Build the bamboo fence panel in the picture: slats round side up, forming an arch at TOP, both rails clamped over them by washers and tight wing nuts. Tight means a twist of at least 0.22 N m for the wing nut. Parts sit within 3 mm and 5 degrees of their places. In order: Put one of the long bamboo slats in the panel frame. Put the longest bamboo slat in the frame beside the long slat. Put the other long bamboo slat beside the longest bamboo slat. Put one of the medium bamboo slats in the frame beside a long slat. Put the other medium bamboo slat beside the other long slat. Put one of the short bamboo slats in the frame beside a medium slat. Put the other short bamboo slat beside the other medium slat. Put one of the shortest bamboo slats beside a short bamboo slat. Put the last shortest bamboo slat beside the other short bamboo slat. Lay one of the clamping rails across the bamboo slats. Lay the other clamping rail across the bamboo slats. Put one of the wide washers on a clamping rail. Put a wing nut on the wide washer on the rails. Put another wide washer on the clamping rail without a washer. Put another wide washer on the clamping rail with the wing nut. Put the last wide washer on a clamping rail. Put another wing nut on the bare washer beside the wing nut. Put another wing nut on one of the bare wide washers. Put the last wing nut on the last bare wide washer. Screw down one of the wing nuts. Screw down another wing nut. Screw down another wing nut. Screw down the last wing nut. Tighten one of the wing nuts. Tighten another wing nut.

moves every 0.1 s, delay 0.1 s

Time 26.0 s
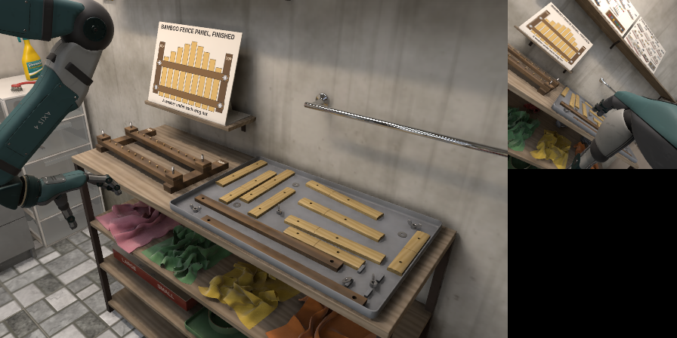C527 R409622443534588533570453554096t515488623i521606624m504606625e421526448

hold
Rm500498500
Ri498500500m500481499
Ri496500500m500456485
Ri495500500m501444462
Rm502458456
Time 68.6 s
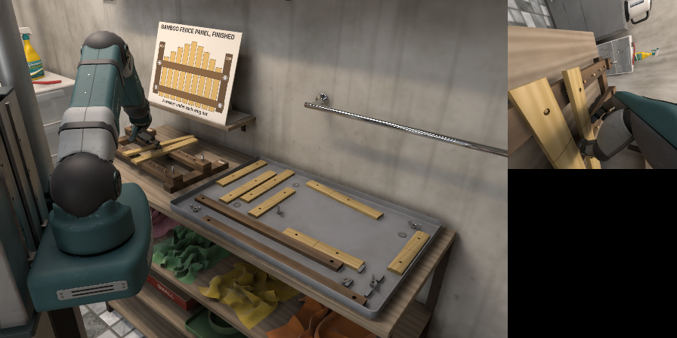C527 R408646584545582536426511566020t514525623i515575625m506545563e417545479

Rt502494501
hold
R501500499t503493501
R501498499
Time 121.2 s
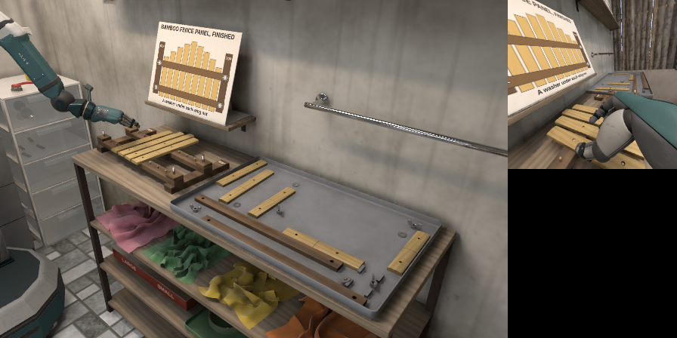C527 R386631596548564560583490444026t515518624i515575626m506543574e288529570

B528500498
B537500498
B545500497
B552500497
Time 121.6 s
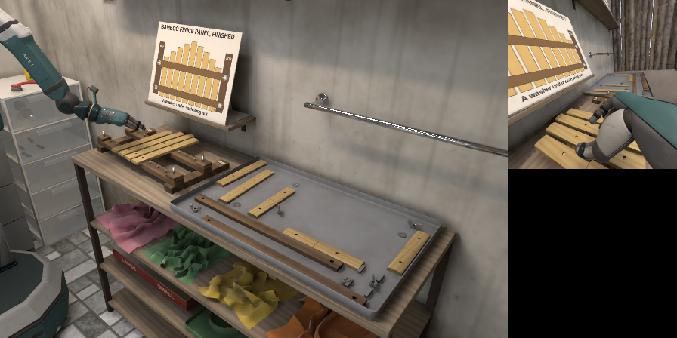C527 R394631589548564560582490444026t515518624i515575626m506543574e296529564

B559500496
B564500496
B568500496
B571500496
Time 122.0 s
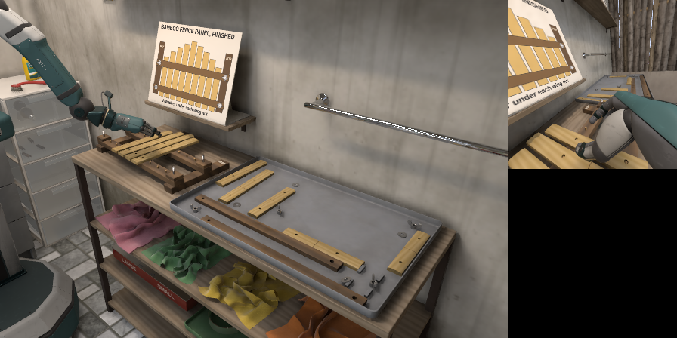C527 R413631573549564559582490443026t515518624i515575626m506543574e315529548

B574500496
B574499495
B572499495
B569500497
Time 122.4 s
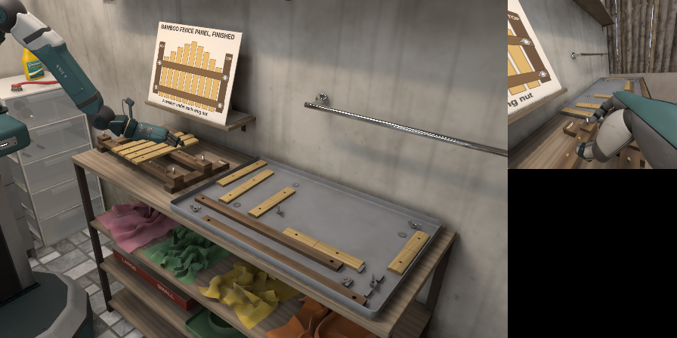C527 R433631555549564559581490443026t515518624i515575626m506543574e338529529

B565500499
B560500497
R500500499500500500500 B554500496
B547500497
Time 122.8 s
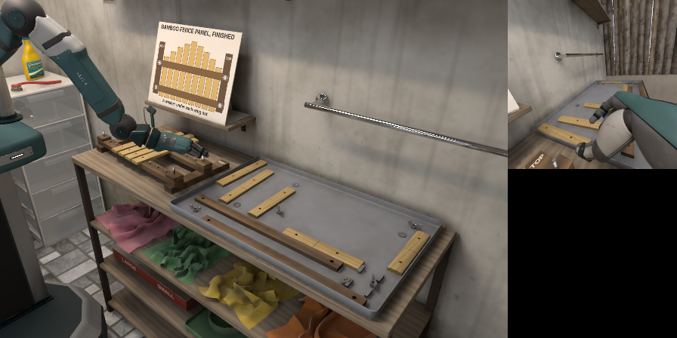C527 R458631533550564558581490442026t515518624i515575626m506543574e359529511

R499499501 B539500498
B530500498
B520500499
B511500499
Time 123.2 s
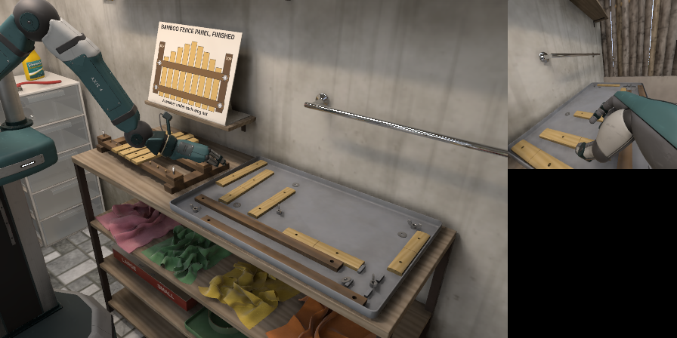C527 R471632521550564558580490441026t515518624i515575626m506543574e372529499

hold
hold
R501500501499500501500t500499500
R511501503496498505500
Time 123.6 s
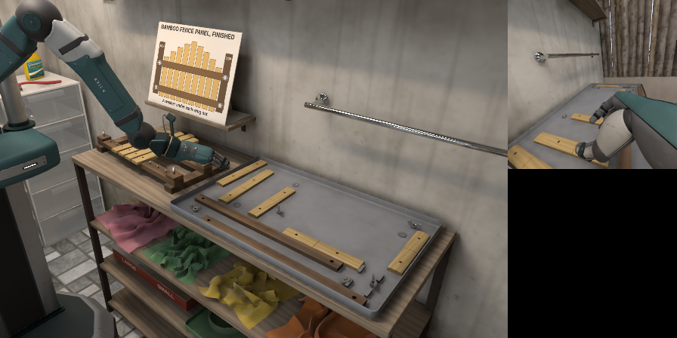C527 R473631518550564558580490441026t515518624i515575626m506543574e374529497

R522504508492495509500
R533513514488492513500
R539523519487490515500
R535528519490491512500
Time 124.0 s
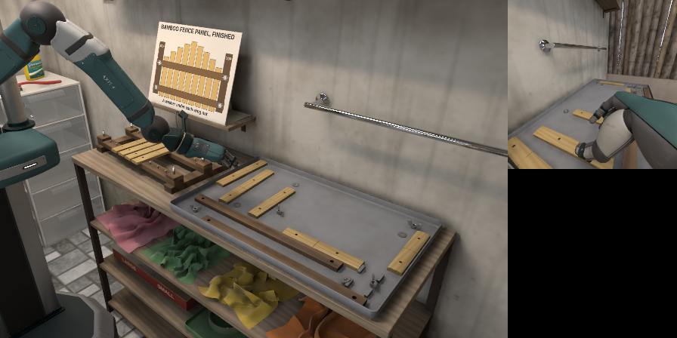C527 R478633521542573555584493446027t515518624i515575626m506543574e377533499

R526529517494494508500
R516525512497496503500
R510520508
R505511503500499500500
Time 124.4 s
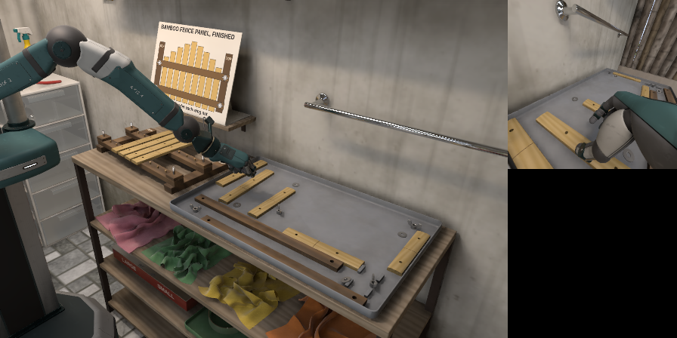C527 R491646529523584548590500456027t515518624i515575626m506543574e385546502

R502504501500500500500
hold
hold
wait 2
R500499499
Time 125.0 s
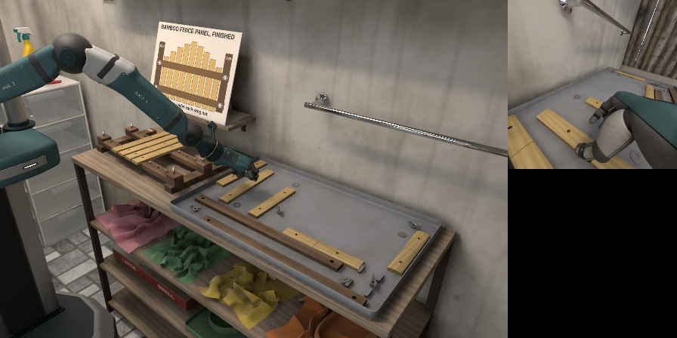C527 R493649530523585548590500457027t515518624i515575626m506543574e387549503

hold
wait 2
R498508501497497501500
R497515503495495502500
R498518503496496502500
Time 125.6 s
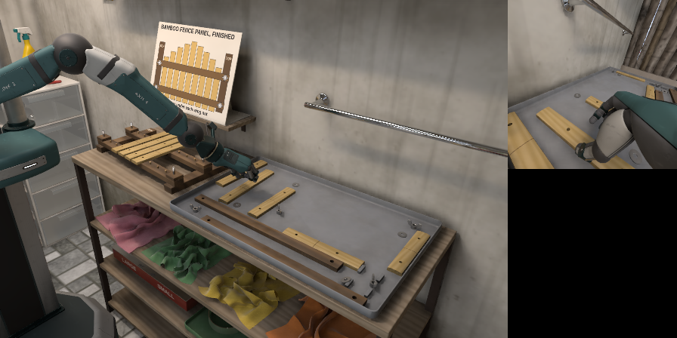C527 R492650530522585547591500458027t515518624i515575626m506543574e387550503

R499515501
R499511500
R500508500
R500504500
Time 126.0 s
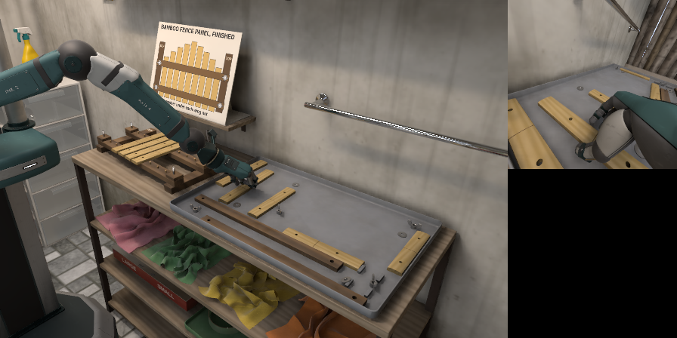C527 R491657531519587545592500461027t515518624i515575626m506543574e389554504

Rt500505500i500495500
hold
R500502499i500494500
Rt499505500i500494500
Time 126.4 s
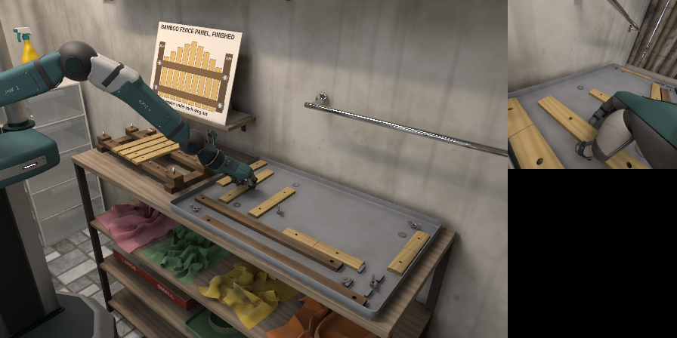C527 R491657531519587545592500461023t516520624i515572626m506543574e389554504

Rt499503499i500497499
Rt500510498i501491498m500500498
Rt500517496i502484496m500500497
R500500500t500519495i502483495m500500497
R500497500t500519496i502482495m500500497
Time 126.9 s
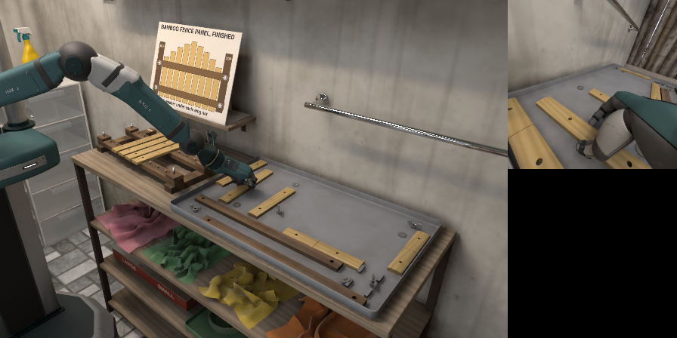C527 R492657531519587545592500461019t516522624i515569625m507543572e389554504

R500492500t501516497i502485496m500500497
R500486499t501510499i501490498m500500497
R500481499t501508499i501492499m500500497
R497477498m500500497
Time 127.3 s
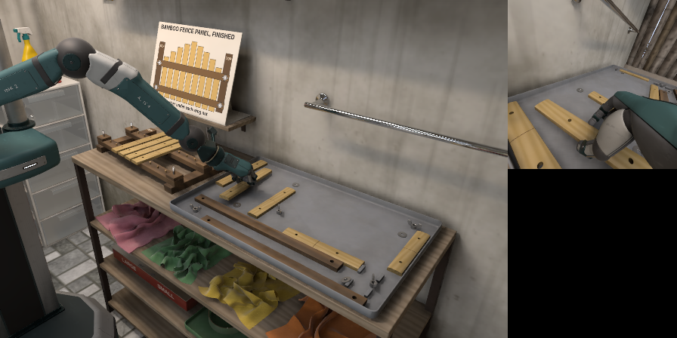C527 R492654531519587545592500461019t515522624i515569625m507543568e388552504

R485466492500501500500m500500497
R470456485500502500500m500500497
R455456484t501509498i501490497m500501498
R446466487t502511498i502489497m500501498
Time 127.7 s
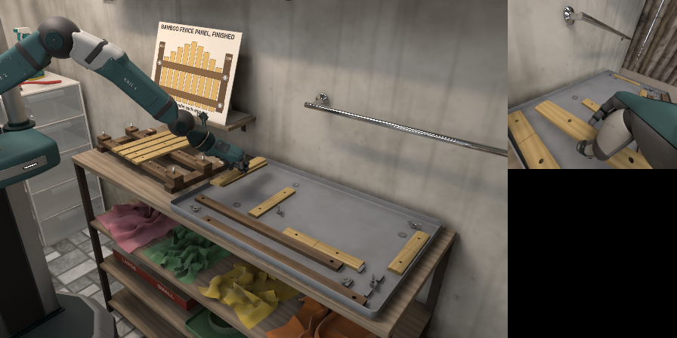C527 R484639526520587545592499460019t515522624i515570626m507543564e382540501

R446478492t502513497i502487496m500501499
R452487496t502515496i502486496m500501499
R462494499t502517496i502484496
R472497500500499501500t502519495i502483495
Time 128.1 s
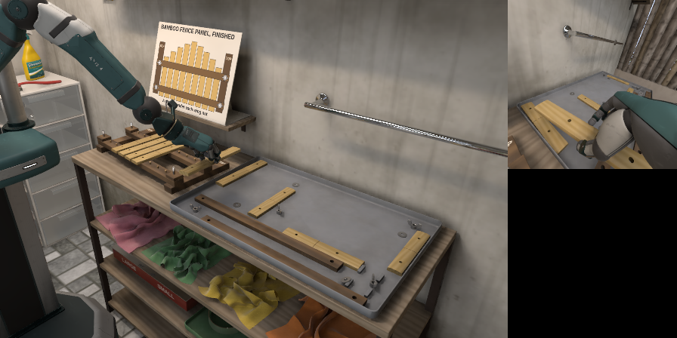C527 R463630523521587545591499460019t515522624i515569625m507545563e367523499

R484499501
Rt501513497i501488497
R499501501500500501500t501507499i501492499
hold
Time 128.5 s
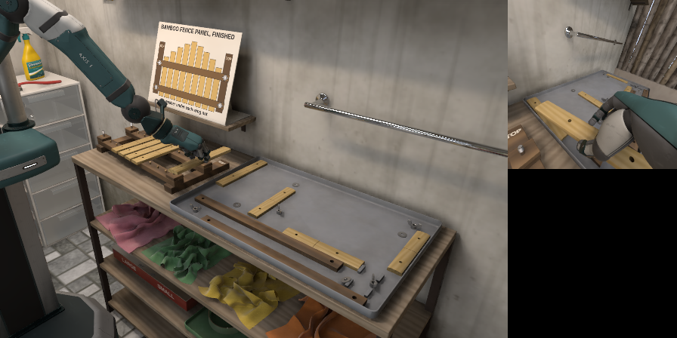C527 R457630523520587545592500460019t515523624i515569625m507545563e363519498

hold
R500499501 B491500500
B476500501
B460500503
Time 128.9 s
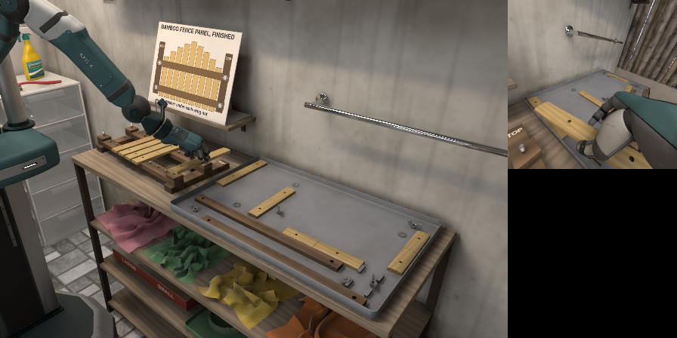C527 R456630524519587545592501460020t515522624i515569626m507545563e362519499

B449500505
B446500505
B450500505
B461500504
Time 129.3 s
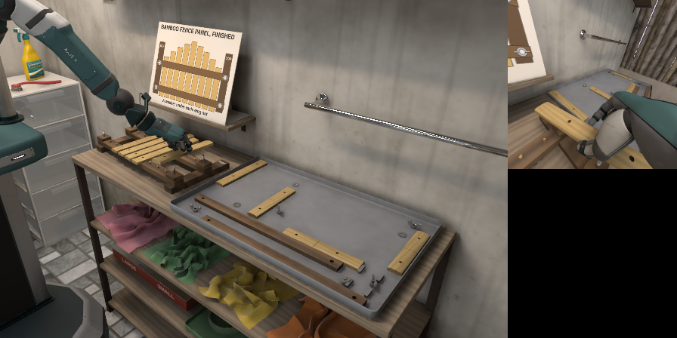C527 R442630537519587545592500461020t515522624i515569626m507545563e347519512

B477500503
hold
hold
hold
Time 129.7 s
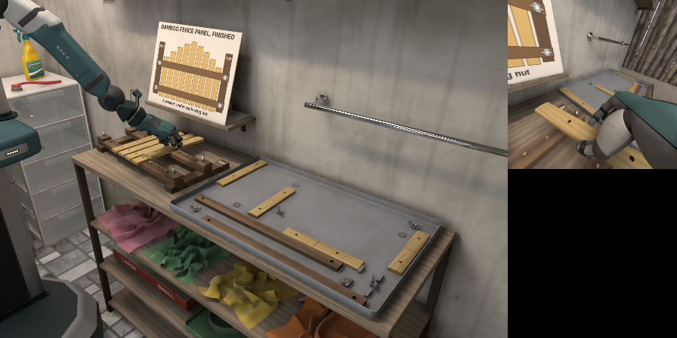C527 R433630546519587545592500462020t515522624i515569626m507545563e339519520

hold
hold
hold
R490500501504504501500
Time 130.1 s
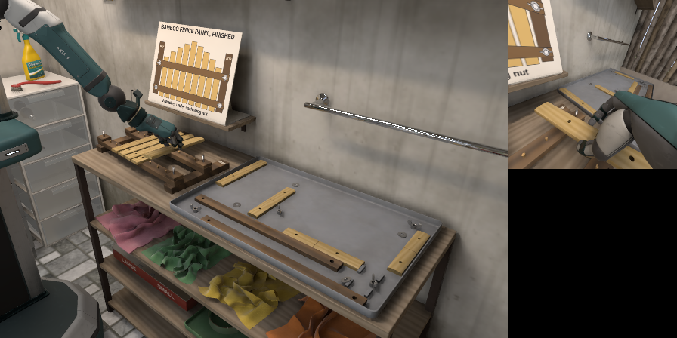C527 R434630546519587545592500462020t515522624i515569626m507545563e339519519

R479501505509508503500
R471503511514511505500
R471506518516512506500
R480511528516511506500
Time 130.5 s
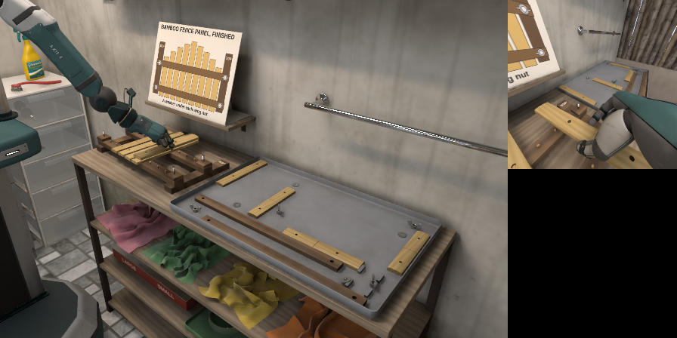C527 R427630548520582553588508454020t515522624i515569626m507545563e336517520

R492513537514507506500
R505513537509503504500
R512511529504500502500t502510499i501491498
R509513516t502511498i501489497
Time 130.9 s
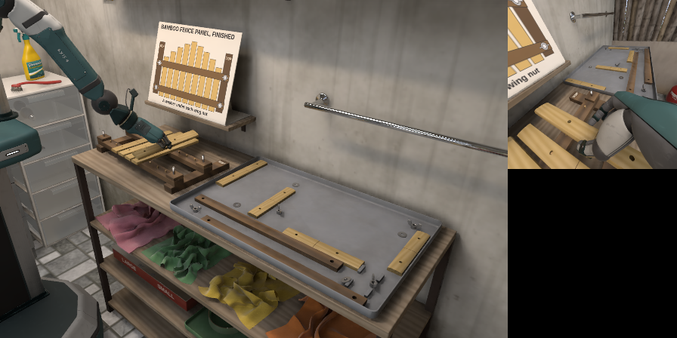C527 R423635563520573566581525447020t515522624i515569626m507545563e338519525

R503515506t502513497i502487496
R500515501t501511497i501489497
R500512500500500500500t501508498i501492498
R500508500
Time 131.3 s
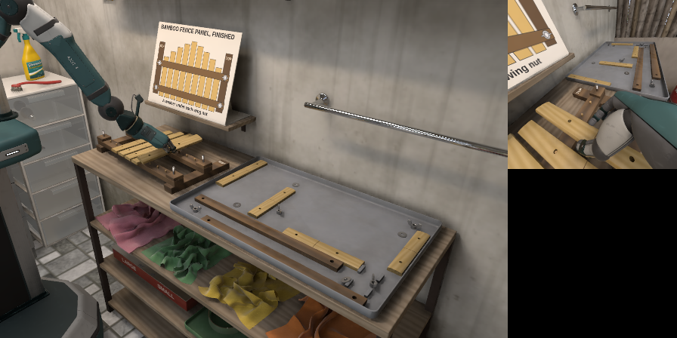C527 R425641565519572566582526448020t516522624i515569625m507545563e343524528

R500505499
hold
hold
hold
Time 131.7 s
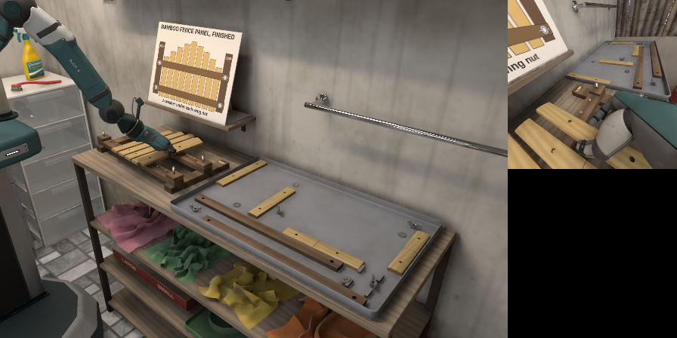C527 R425643565519572566582526448020t516522624i515569625m507545563e344525529

hold
hold
R499500501
hold
hold
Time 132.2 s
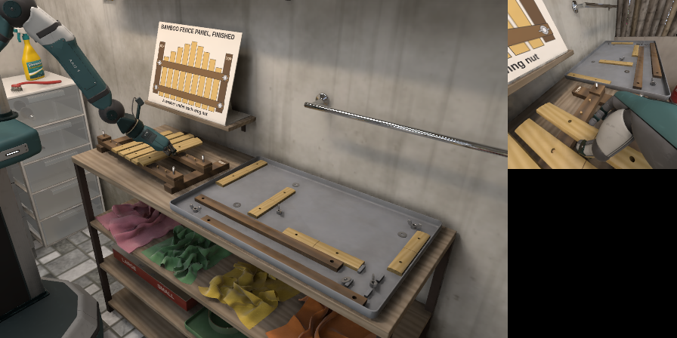C527 R425643565519572566582526448020t516522624i515569625m507545563e344525529

Rt500508499
hold
R499499500
R499498501500499498500
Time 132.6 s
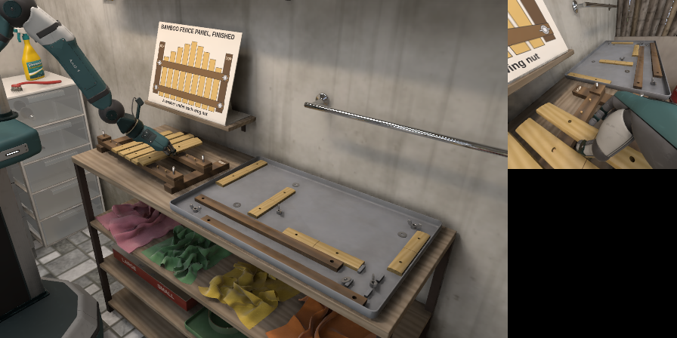C527 R425643565519572566582526448020t516522624i515569625m507545563e344525529

R499498501500498496500
R500500501
R500503500
R500504500
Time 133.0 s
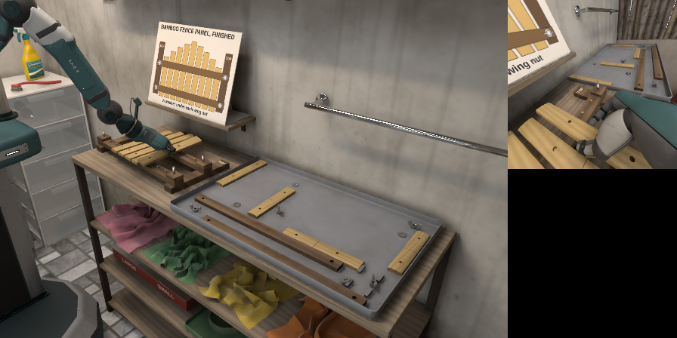C527 R424643566521572566583523449020t516522624i515569625m507545563e344526529

R500505500
R500505500
R500504500
R500502499
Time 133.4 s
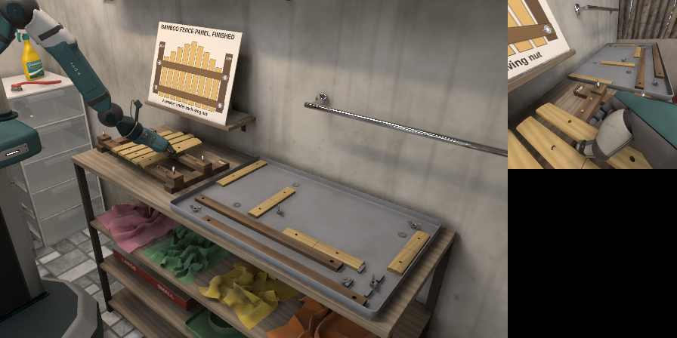C527 R424645566521572566583523449020t516522624i515569625m507545563e346527529

R500501499
hold
R500500500
R499501501t499509499
R498501501501500499500
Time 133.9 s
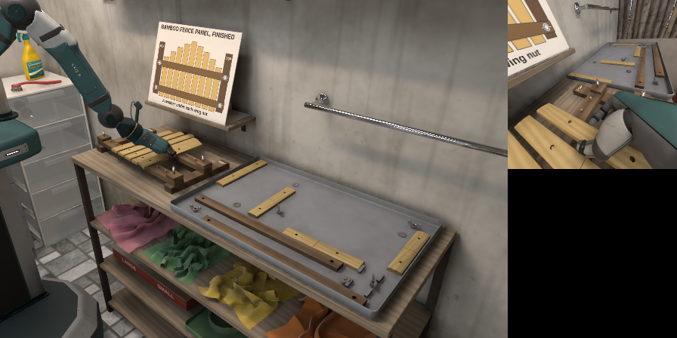C527 R424646566521572566583523449020t516522624i515569625m507545563e346527529

R499501501
hold
R500501500
R501501499499500501500
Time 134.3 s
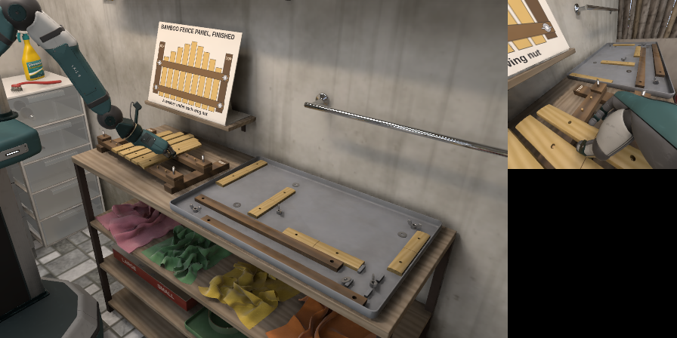C527 R424646566522571567583522449020t515522625i515569625m507545563e346528530

Rt500510498
R500501500500500500500t500512497i502490498
Rt500514497i502488498
Rt500509498i502492499
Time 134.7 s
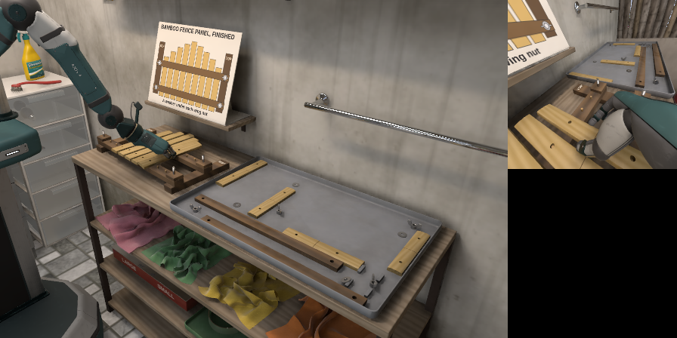C527 R424646566521572566583523449020t515522625i515569625m507545563e346528530

Rt500509498i502491498
Rt500511497i502489497
Rt500510498i501491498
Rt500504500i500498500
